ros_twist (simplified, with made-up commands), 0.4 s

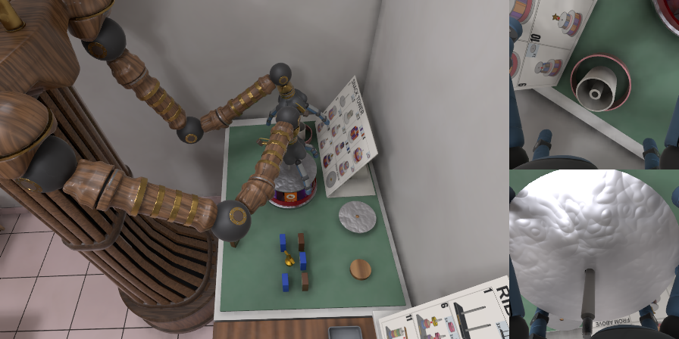R 636 110 113, 0 -1 -100, 86 51 0, 195, tips 0 -125 169, 125 0 170, 0 125 169, -125 0 169. L 689 348 127, 25 4 -97, -23 -97 -10, 195, tips 0 134 164, 121 0 174, 0 -121 173, -136 0 163. Base. Camera 602 -698 1195, -8 60 -79, 100 1 -9

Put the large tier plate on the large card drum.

right_twist: {linear: {x: 0.000, y: 0.000, z: 0.000}, angular: {x: 0.00, y: 0.00, z: 0.00}}
right_gripper: {position: 0.195}
right_thumb: {thumb_x: 0.000, thumb_y: 0.000, thumb_z: 0.000}
right_index: {index_x: 0.000, index_y: 0.000, index_z: 0.000}
right_middle: {middle_x: 0.000, middle_y: 0.000, middle_z: 0.000}
right_ring: {ring_x: 0.000, ring_y: 0.000, ring_z: 0.000}
left_twist: {linear: {x: 0.005, y: 0.026, z: -0.005}, angular: {x: 0.00, y: 0.00, z: 0.00}}
left_gripper: {position: 0.195}
left_thumb: {thumb_x: 0.000, thumb_y: 0.000, thumb_z: 0.000}
left_index: {index_x: 0.000, index_y: 0.000, index_z: 0.000}
left_middle: {middle_x: 0.000, middle_y: 0.000, middle_z: 0.000}
left_ring: {ring_x: 0.000, ring_y: 0.000, ring_z: 0.000}
cmd_vel: {linear: {x: 0.000, y: 0.000}, angular: {z: 0.000}}
